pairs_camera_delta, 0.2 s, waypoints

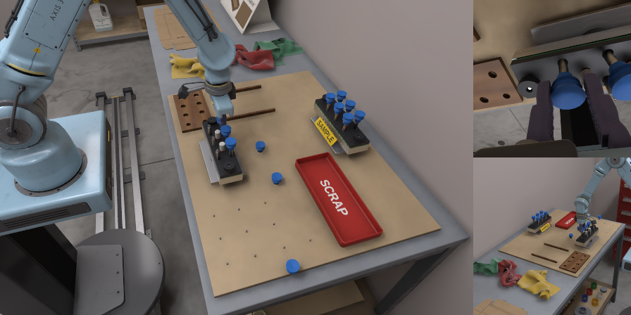R -45 -116 877, 2 69 73, 27 70 -67, 28. Base. Camera 683, -2 -68 -73

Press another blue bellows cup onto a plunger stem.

position x=+0 y=+0 z=+0 grip=+12 | base forward=+0 left=+0 turn_left=+0.0
